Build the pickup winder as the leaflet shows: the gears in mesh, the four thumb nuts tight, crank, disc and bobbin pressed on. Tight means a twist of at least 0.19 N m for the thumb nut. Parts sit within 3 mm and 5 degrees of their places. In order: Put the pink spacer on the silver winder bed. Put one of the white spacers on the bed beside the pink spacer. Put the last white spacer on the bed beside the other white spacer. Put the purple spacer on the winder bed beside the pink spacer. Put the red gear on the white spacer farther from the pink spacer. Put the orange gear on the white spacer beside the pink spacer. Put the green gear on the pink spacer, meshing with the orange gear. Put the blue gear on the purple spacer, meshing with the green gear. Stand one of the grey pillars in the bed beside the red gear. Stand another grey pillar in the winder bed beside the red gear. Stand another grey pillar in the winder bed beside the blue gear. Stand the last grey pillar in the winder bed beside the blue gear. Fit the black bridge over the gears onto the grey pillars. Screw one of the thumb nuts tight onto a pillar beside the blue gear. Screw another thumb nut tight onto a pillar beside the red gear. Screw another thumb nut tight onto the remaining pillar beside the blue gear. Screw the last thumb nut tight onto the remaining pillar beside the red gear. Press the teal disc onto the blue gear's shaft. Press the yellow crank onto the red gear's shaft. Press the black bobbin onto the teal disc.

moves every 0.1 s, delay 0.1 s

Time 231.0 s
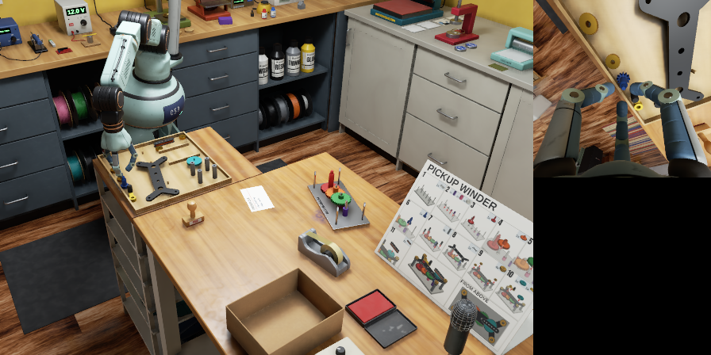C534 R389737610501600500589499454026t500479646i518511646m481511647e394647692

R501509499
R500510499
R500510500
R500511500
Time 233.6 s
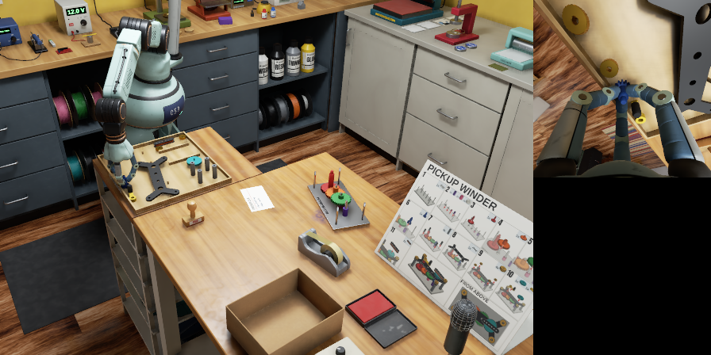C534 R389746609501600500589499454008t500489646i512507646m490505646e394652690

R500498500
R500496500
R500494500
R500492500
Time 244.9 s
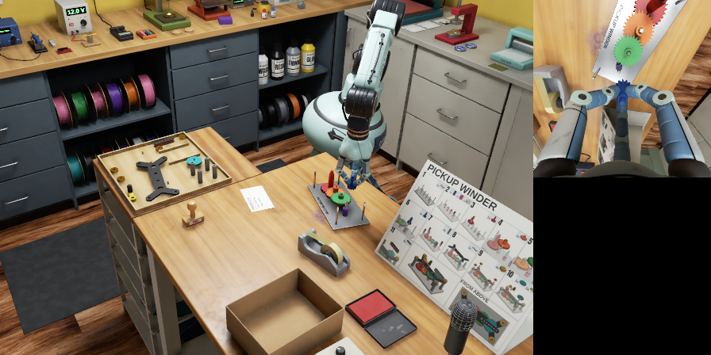C534 R568721572501600501598499520009t500488646i511507645m489506646e594623646

R494514501500509500500
R496510501500505500500
R499508501
R500507500
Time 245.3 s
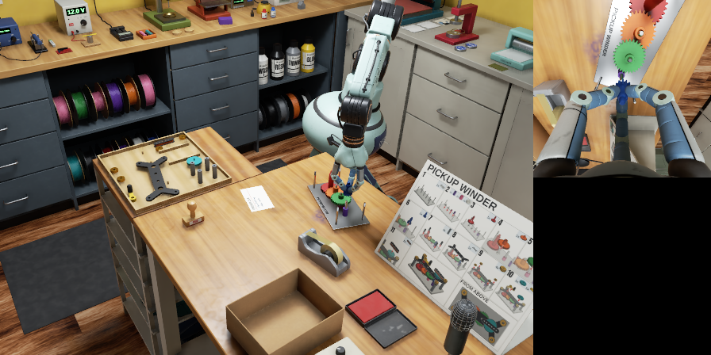C534 R566726572501600501599499510009t500488646i511507645m489506646e593625645

R500507500
R500505500t501507497i487492493m510498496
R500503500
R500502500
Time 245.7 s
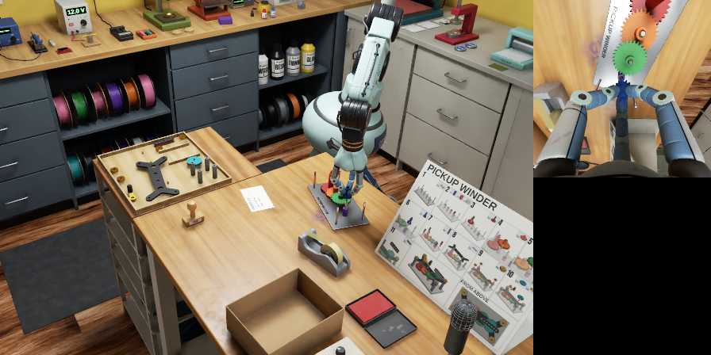C534 R566729572501600501599499510009t500488646i512507645m489506646e592626644

R500502501
hold
hold
hold
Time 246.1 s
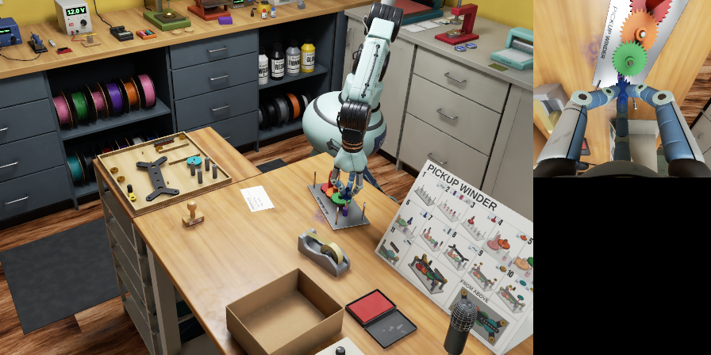C534 R566729573501600501599499510009t500488646i512507646m490506646e592626644

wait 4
R500500499500501500500
R500500499499502501500
R500501499499502501500
R500502499499502501500
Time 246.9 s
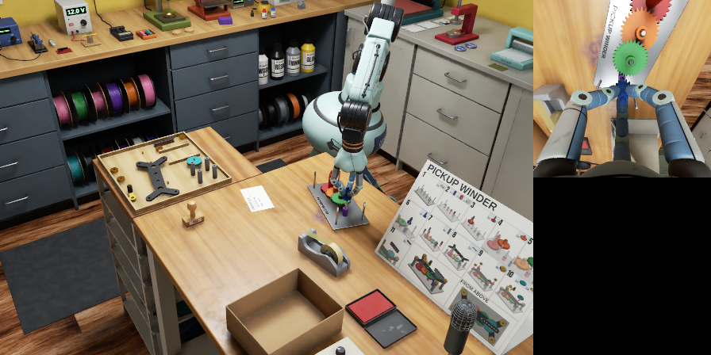C534 R566730572500600500600500508009t500488646i512507646m490506646e593625644

R500502498498503501500
R500501498498503501500
Rt501507496i487493492m510497495
hold
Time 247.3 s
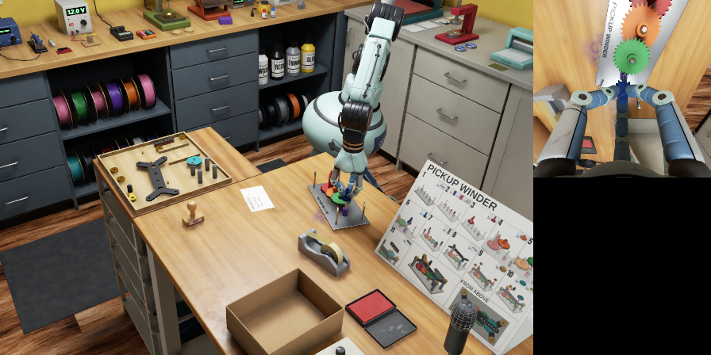C534 R566730572499600498600501505009t500488646i512507646m490506646e593625644

R500501500
R499503500
R499504500
R500503500
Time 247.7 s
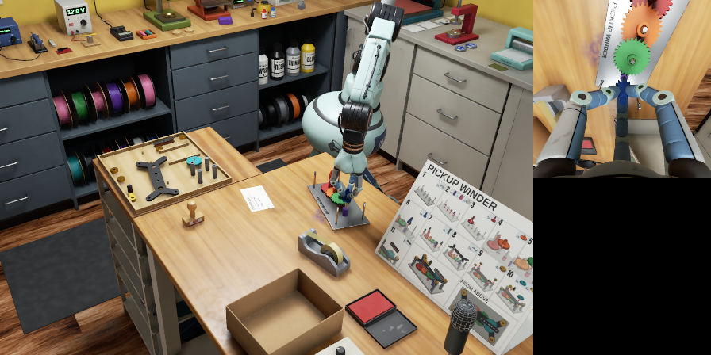C534 R566731572499600498600501505009t500488646i512507646m490506646e593625644

R500503501
R500504501
R500504500
R500503500
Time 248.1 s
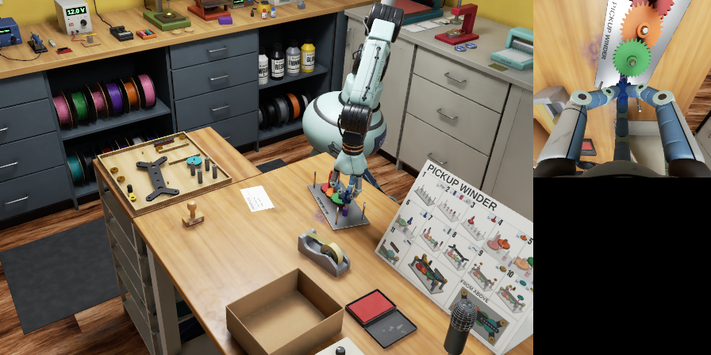C534 R566733572499600498600501505009t500488646i512507646m490506646e593626644

hold
hold
R500500500
hold
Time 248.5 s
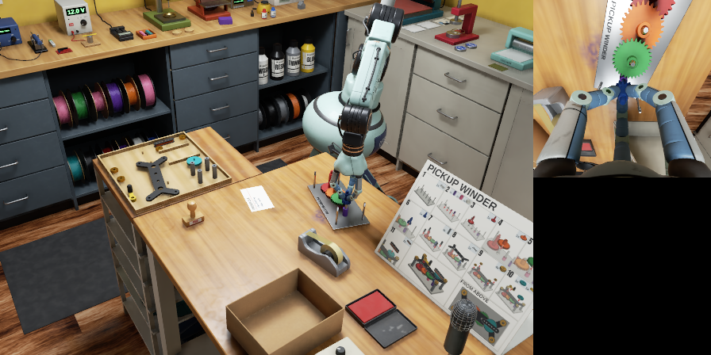C534 R566733572499600498600501505009t500488646i512507646m490506646e593626643

hold
R500502500
R500504500
R500506500
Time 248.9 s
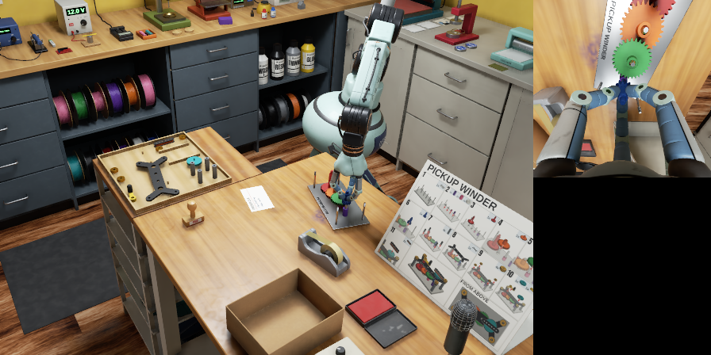C534 R566733572499600498600501505009t500488646i512507646m490506646e593626643

R500505499
R500504499
R500503500
R500502500
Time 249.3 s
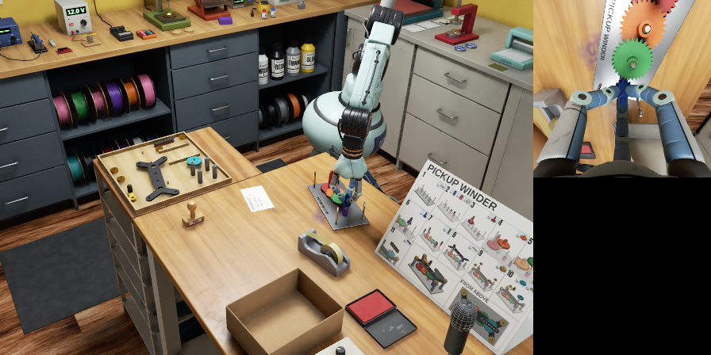C534 R566735572499600498600501505009t500488646i512507646m490506646e593627643

R500502499
R500502499
R500502500
R500502500
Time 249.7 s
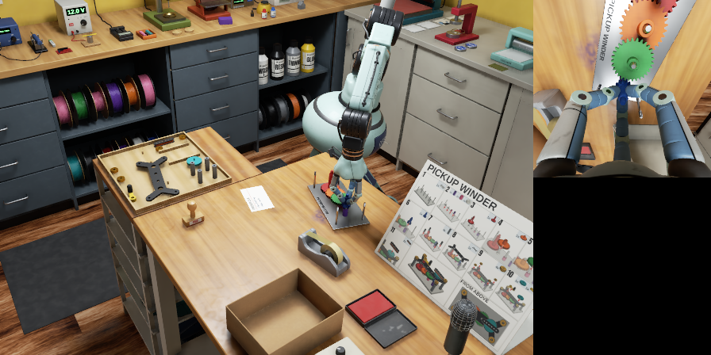C534 R566736572499600498600501505009t500488646i512507646m490506646e593628642

R500502500t501506497i488492493m510496494
Rt501506497
Rt501506497
Rt501507497
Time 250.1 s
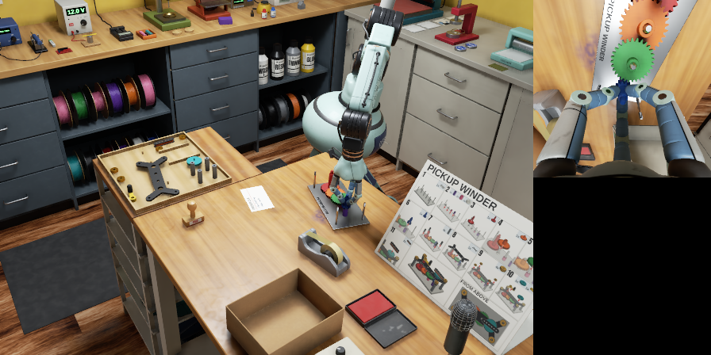C534 R566737572499600498600501505009t500488646i512507646m490506646e593628642

hold
hold
hold
R500501500
R500502500
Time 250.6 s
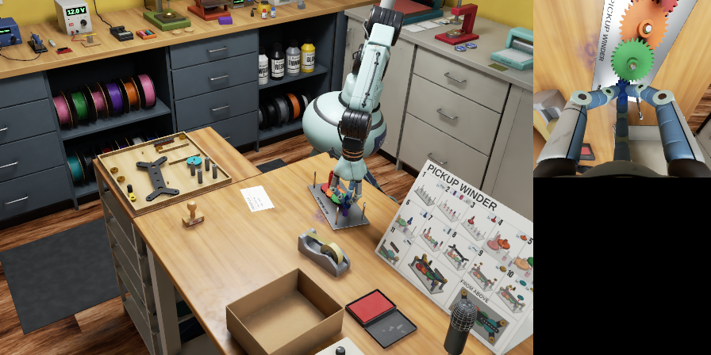C534 R566737572499600498600501505009t500488646i512507646m490506645e593628642

hold
R499501500
R499501500
hold
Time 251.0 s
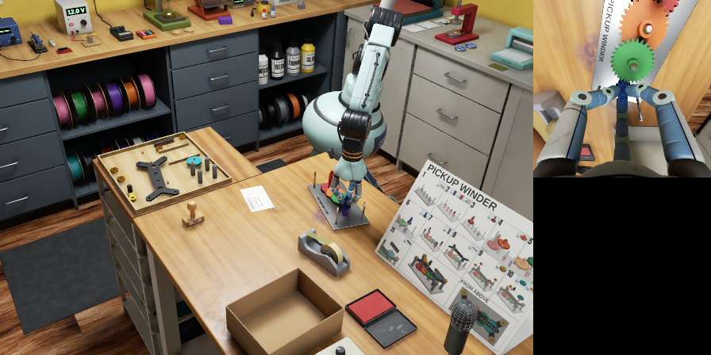C534 R566737572499600498600501505009t500488646i512507646m490506645e592628642

Rt501507497i487493493m509496496
Rt501507497m510496495
Rt501509496i485492492m512495494
Rt501505497i490494495m507497496
Rt500501499i497498498m502499499
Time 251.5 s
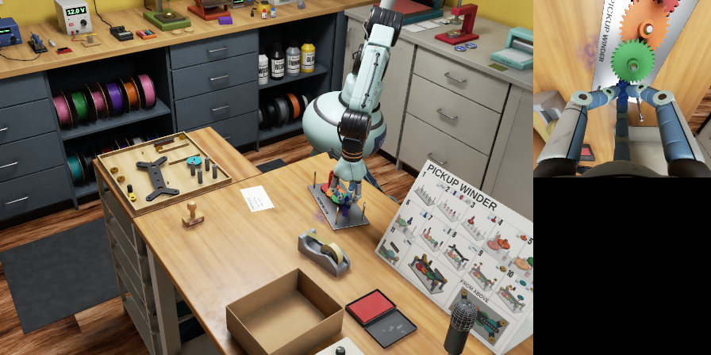C534 R566738572499600498600501505009t500489646i512507646m490506646e592628642

Rt500498500i501500500m499501500
Rt500497500i503501500m497502500
Rt500495500i504502500m496502500
Rt500493500i506503500m494504500
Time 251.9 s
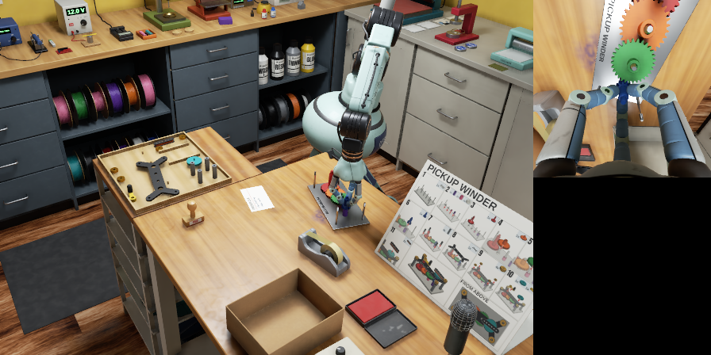C534 R566738572499600498600501505014t500486646i514509646m488507646e592628642

Ri504502500
Ri502501501
hold
hold
R500491500t500499501
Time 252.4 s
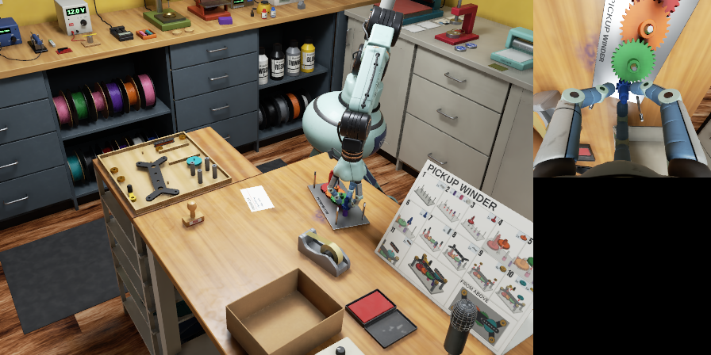C534 R566738572499600498600501505026t500480646i519511647m482511646e592628642

R500481500
R501471501502499499500
R501467501503499498500
R500477500
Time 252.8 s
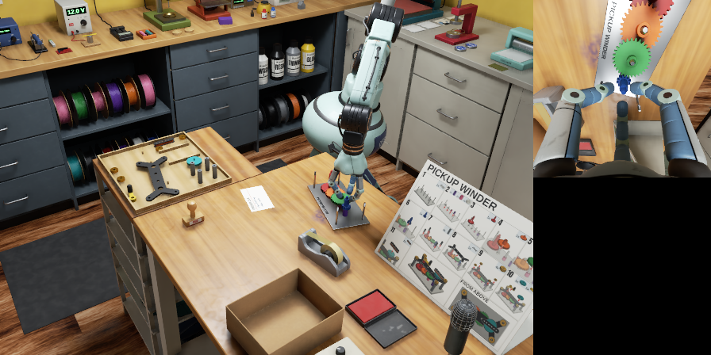C534 R566728572500600499600500506026t500479647i519511647m482511646e593624645

R500492500501500499500
hold
hold
R492500505500501500500
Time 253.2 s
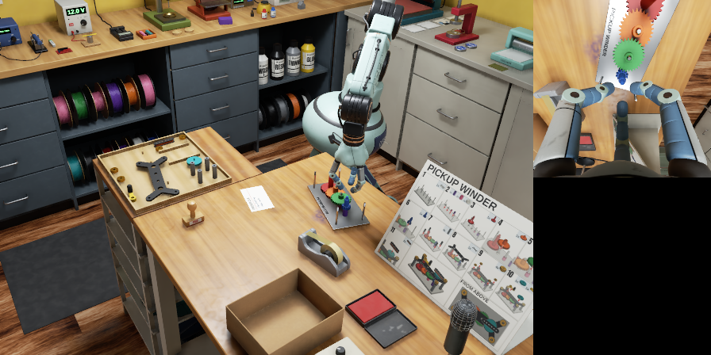C534 R566724572501600501600499506026t500479647i519511647m482511646e593624645

R483500510500503500500
R472499516500506500500
R464499520500508500500
R459500523500509500500
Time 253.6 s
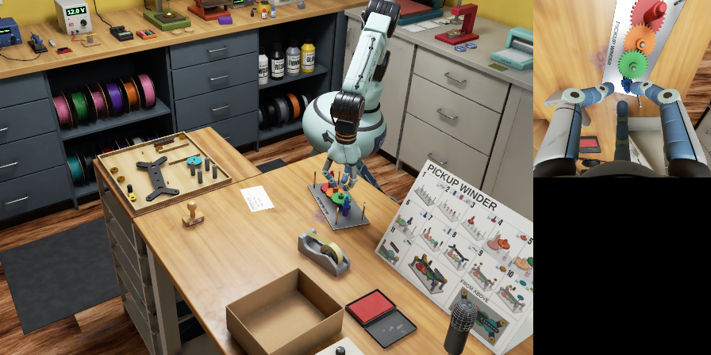C534 R559724576501600501600499501026t500479647i519511647m482511646e590623647

R459501524500509500500
R461501523500508500500
R462500523501508501500
R462500523501509501500
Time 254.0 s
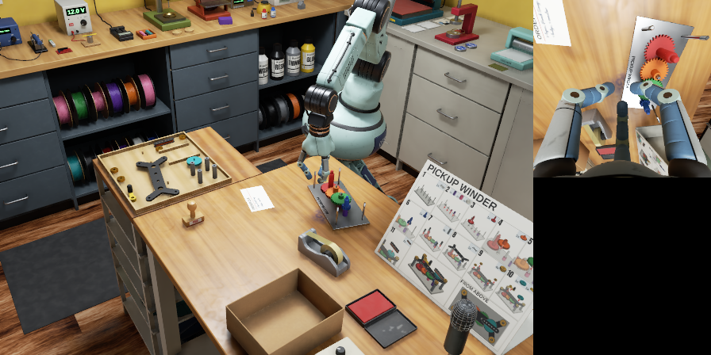C534 R540724587502600500599499486026t500479647i519511647m482511646e579621652

R461499522500509500500
R460499523500509500500
R461500523500508501500
R461501523500508501500
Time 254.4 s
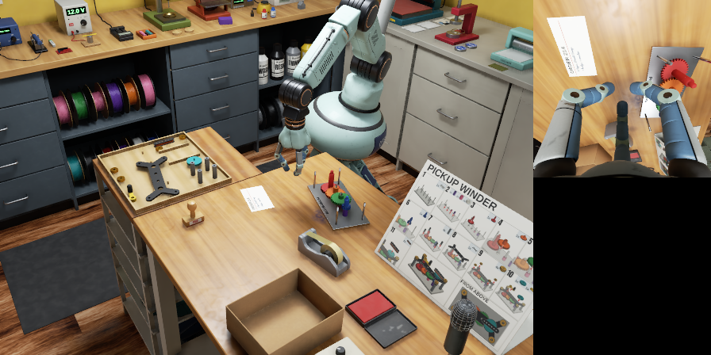C534 R522724597501600500596499473026t500479647i519511647m482511646e571621655

R460501523500508500500
R460502523501505500500
R459504524
R459505524
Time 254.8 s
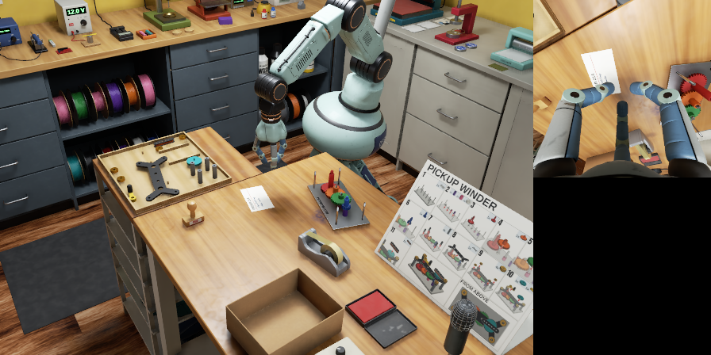C534 R507724605502600500594499465026t500479647i519511647m482511646e563622658

R458505524
R458505525
R458505525
R459505526
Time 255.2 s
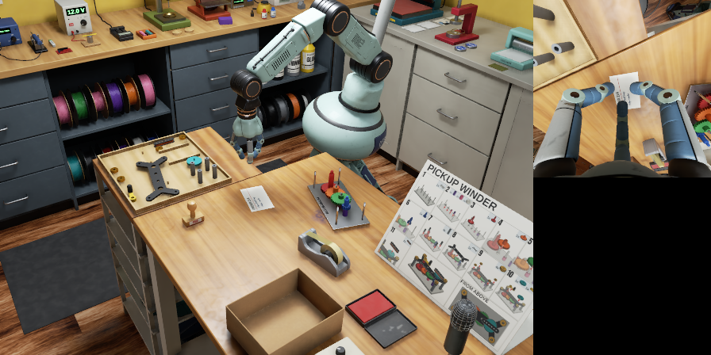C534 R489727616502600501594499465026t500479647i519511647m482511646e552627662

R460505527
R459505527
R458505526
R458505525
